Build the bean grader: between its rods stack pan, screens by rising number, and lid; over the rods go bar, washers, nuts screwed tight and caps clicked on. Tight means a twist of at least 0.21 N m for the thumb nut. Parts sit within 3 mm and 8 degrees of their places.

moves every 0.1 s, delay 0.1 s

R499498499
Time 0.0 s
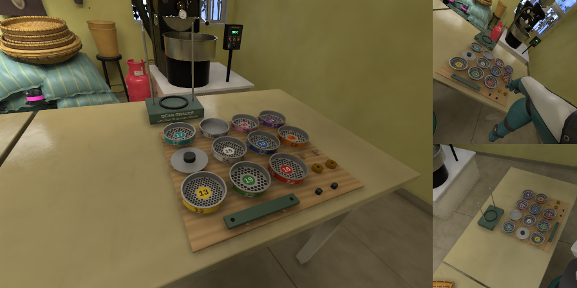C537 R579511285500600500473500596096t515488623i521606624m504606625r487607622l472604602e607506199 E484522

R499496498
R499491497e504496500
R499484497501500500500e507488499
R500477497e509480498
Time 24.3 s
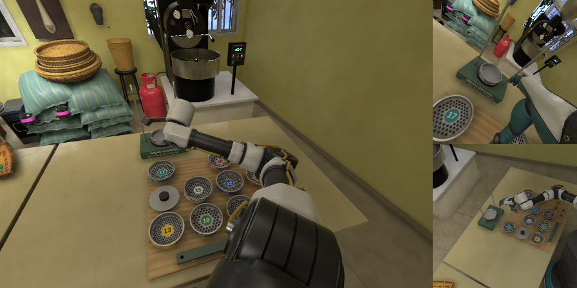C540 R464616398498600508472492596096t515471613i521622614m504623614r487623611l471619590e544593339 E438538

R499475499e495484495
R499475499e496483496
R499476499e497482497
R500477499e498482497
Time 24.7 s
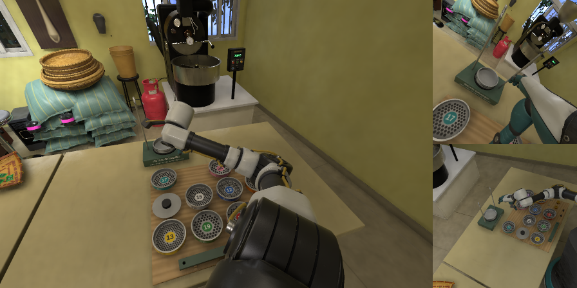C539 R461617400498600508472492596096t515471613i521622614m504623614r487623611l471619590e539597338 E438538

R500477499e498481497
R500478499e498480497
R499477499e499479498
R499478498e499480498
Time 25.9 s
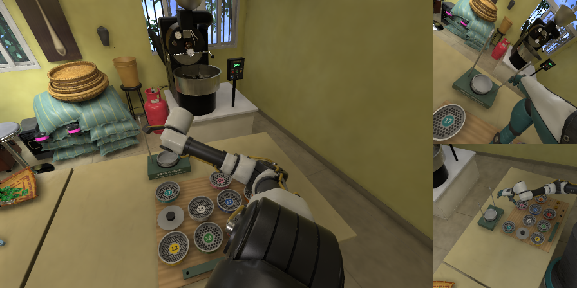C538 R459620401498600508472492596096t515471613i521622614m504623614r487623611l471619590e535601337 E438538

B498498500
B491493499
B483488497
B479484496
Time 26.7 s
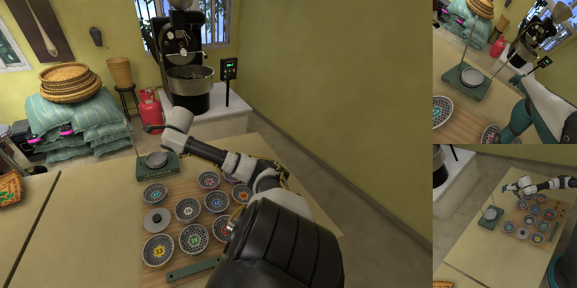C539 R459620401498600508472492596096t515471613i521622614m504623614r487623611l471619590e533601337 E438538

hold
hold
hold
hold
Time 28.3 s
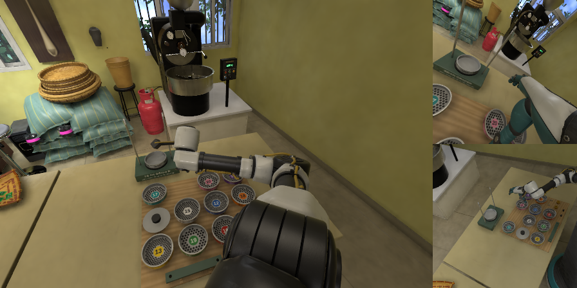C538 R469631394499600508484492598096t515471613i521622614m504623614r487623611l471619590e551593336 E438538

R534540473499513500500
R534539473499513500500
R533537473499512499500
R532537472499512499500
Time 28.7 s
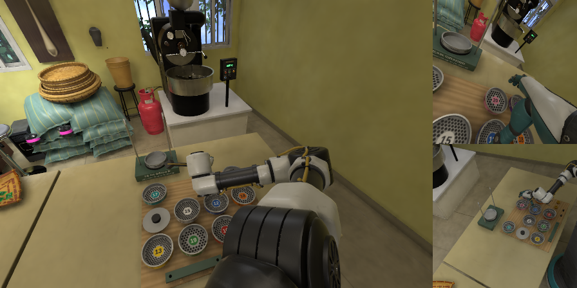C538 R484649382500600508504492600096t515471613i521622614m504623614r487623611l471619590e561586333 E438538

R531535474500512500500
R524527479500509500500
R517519485500506500500
R508509492500503499500
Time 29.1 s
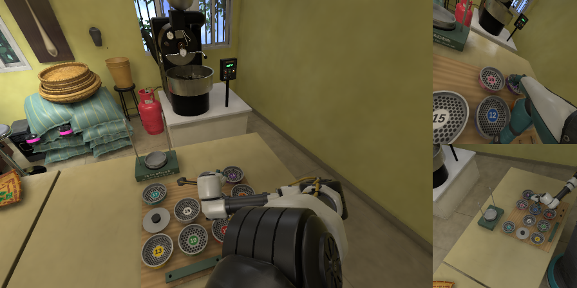C538 R496663372501600507519493598096t515471613i521622614m504623614r487623611l471619590e567600319 E438538

hold
hold
R498499500
hold
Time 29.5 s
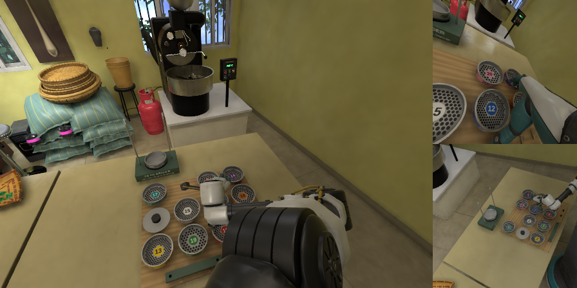C538 R499665370502600507522493597096t515471613i521622614m504623614r487623611l471619590e568602315 E438538

R498503500
R498510500499500500500
R498517500
R499520500500501500500
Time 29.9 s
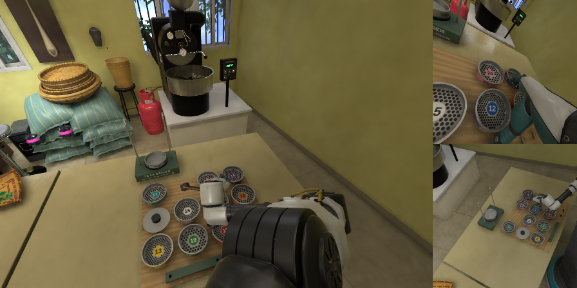C538 R499667371502600507522493597096t515471613i521622614m504623614r487623611l471619590e567605313 E438538

R498521499
R498519499500500500500
R498518499
R499516500
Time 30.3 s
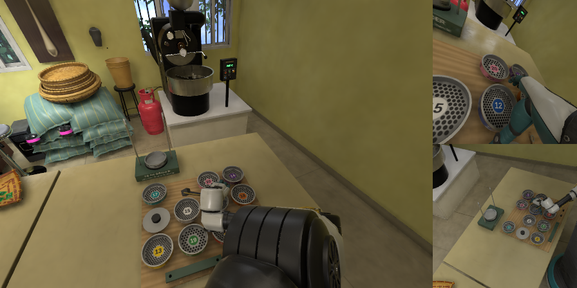C538 R499676371502600506522494597096t515471613i521622614m504623614r487623611l471619590e563614305 E438538

R499512500
hold
hold
hold
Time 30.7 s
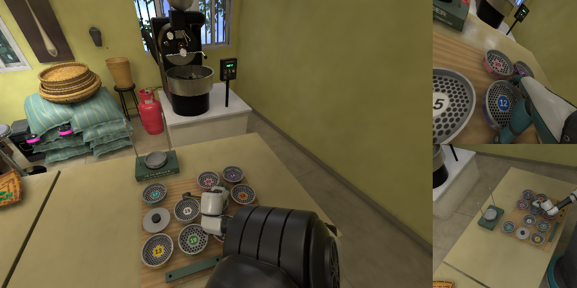C538 R499681371502600506522494597096t515471613i521622614m504623614r487623611l471619590e560618302 E438538

Rt500504502i500494504m500496504r500496504l501498503
hold
Ri500494504m500495504r500495504l501496504
Rt500501501i500499501m500494504r500493504l500495505
Ri500501499m500494503r500493504l500495504
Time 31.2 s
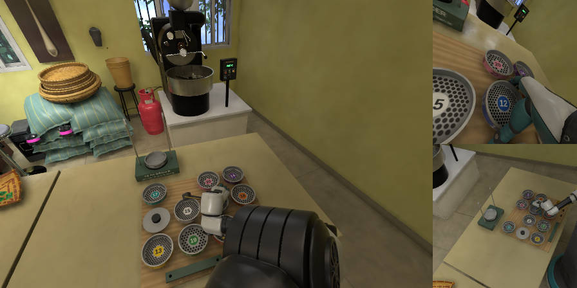C538 R499681371502600506522494597096t515474615i521617618m504619618r487619615l472616593e561618302 E438538

Ri500501499m500494503r500494504l500495504
Rt500495497m500494503r500495503l500495503
Rr500495503l500495503
Rt500499500m500501500r500499500l500498502
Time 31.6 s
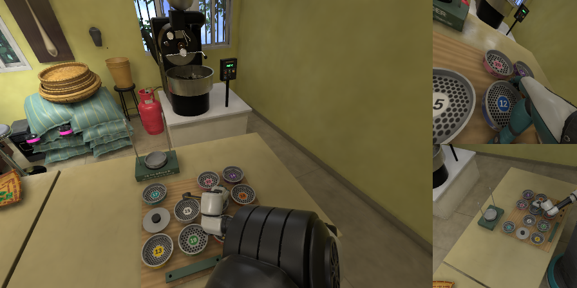C538 R499681371502600506522494597096t515474615i521618617m504612622r487612619l472610598e561618302 E438538

Rt500508504i500498501m500501499
Rt500513506i500495502m500499499r500501499
Rt500515506i500493503m500496500
Rt500499500i500497503m500496503r500496502l500494504
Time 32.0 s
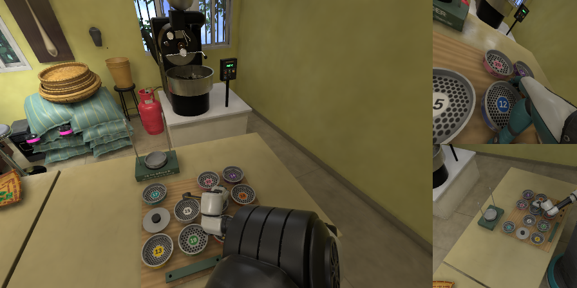C538 R499681371502600506522494597096t515478617i521616618m504611622r487610619l472608600e561618302 E438538

Rt500500501m500498502
Rt500499501i500505498m500498503r500496502
Rm500495501r500496501l500497502
Rt500505503r500494500l500496502
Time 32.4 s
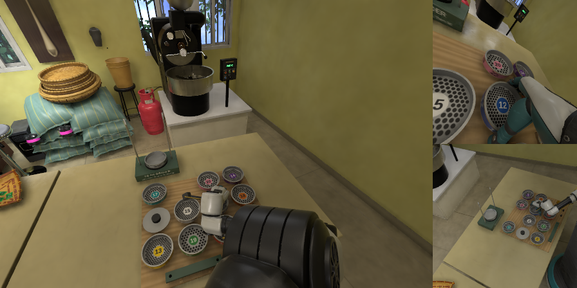C538 R499681371502600506522494597096t515482620i521615620m504609624r487607621l472602603e561618302 E438538

Rt500503501i500495502m500499500r500499500l500502499
Rt500510503i500491504m500498501
Rt500517504i500489505m500495501r500502500
Rt500516503m500493501r500499500
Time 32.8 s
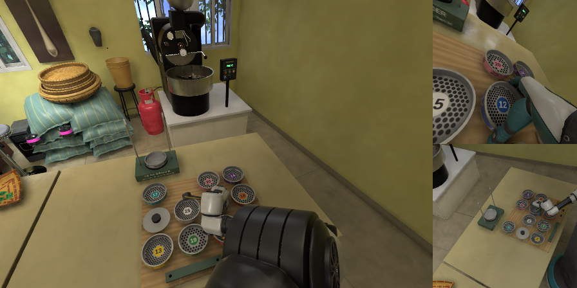C538 R499681371502600506522494597096t515483621i521613620m504609624r487604622l472602603e561618302 E438538

Rt499513503i499491504m500491502r500498501
Rt499510502i499489504m500489502r500497501l500499500
Ri499488504
Rt498510502r501498500
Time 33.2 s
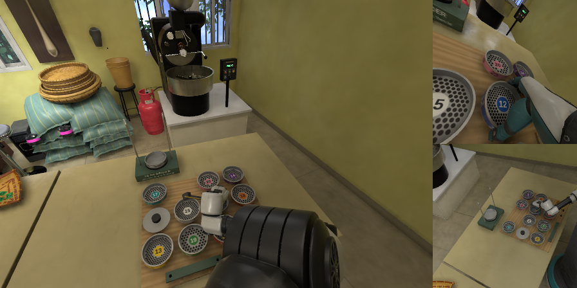C538 R499681371502600506522494597096t516488622i521614620m503609625r487604622l472603603e561618302 E438538

hold
R499494499
R499485500
R499471504t498510502i499490504m501490501r500497501
R499459509
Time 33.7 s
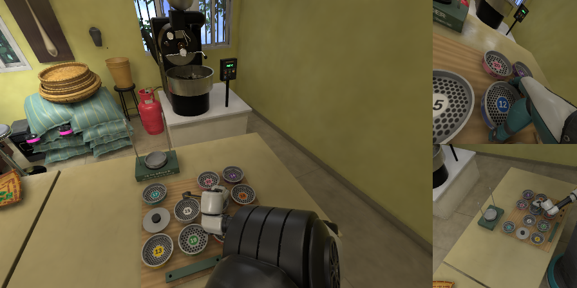C538 R499680371502600506522494597096t516488622i521613620m503609625r487604622l472602603e562616304 E438538

R497459519500499500500
R494470535500497500500
R492480548500496500500
R492486553500497500500
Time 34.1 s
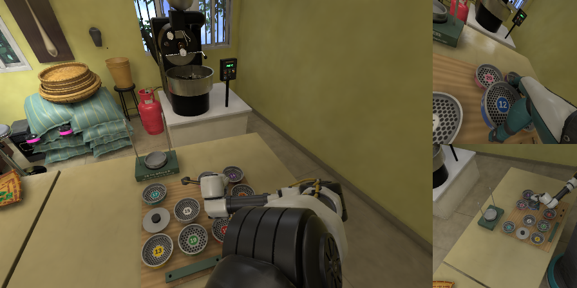C538 R498666376502600506521493597096t516488622i521613620m504609625r487604622l472602603e566598322 E438538

R493488547500497500500
R495491535
R497493522
R499496509501499500500
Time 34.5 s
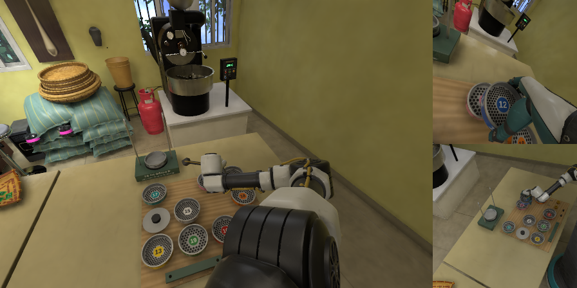C539 R496661397501600506517494598096t515488622i521613620m504608625r487604622l472602603e560592330 E438538

Rt497510502r501498500
hold
R499498499
hold
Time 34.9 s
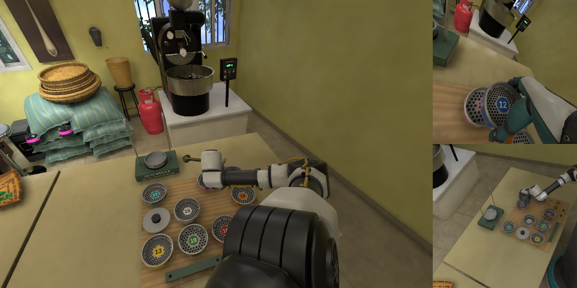C538 R496660400501600506516494599096t515488622i521613620m504608625r487604622l472602603e559593331 E438538

B499499508
B499497522
B498494538
Rt499509502i498491503m502490501 B497492551
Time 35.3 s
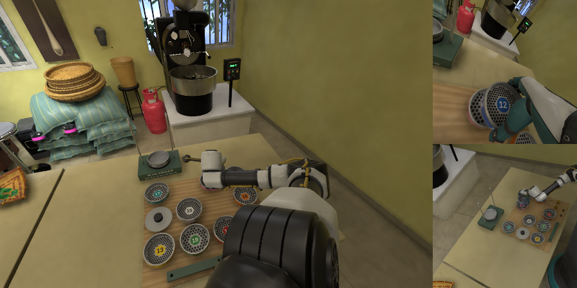C538 R496660400501600506516493599096t514488622i522613620m504608625r487604622l472602603e559593331 E438538

B496491561
B496491567
B497491566
B497491561
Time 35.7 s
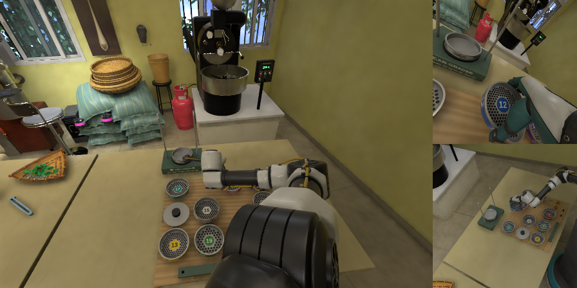C539 R496660400501600506516494599096t515487622i521613620m504608625r487604622l472602603e559593330 E438538

B497492553
B497494541
B498497524
hold
